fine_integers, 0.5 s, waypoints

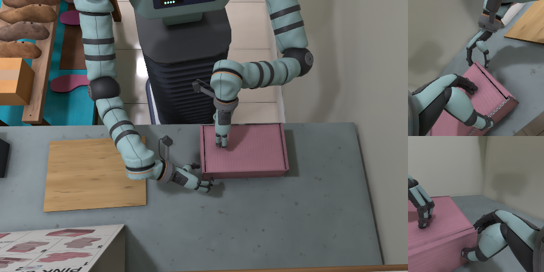R 568 -39 61, -27 62 -74, 86 50 10, 43, tips 13 12 104, 18 67 105, 3 68 105. L 460 28 98, -14 2 -99, -98 13 14, 62, tips 12 -2 105, 18 -78 105, 3 -76 105. Base. Camera 771 -115 981, -32 10 -94, 20 98 4
56846,-3872,6149,-12061,-21823,-5920,4342,1253,1162,10415,1792,6730,10536,315,6799,10479,45971,2776,9837,20040,-22908,-1618,6242,1239,-189,10467,1762,-7763,10517,320,-7620,10497,0,0,0

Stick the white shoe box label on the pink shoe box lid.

58559,-9038,10851,-14462,-22748,-6941,3053,1264,1734,10419,1789,6039,10539,319,6315,10478,46474,3863,11326,19152,-23734,-1054,4607,1253,-929,10467,1756,-6806,10566,329,-6617,10557,6,2,0
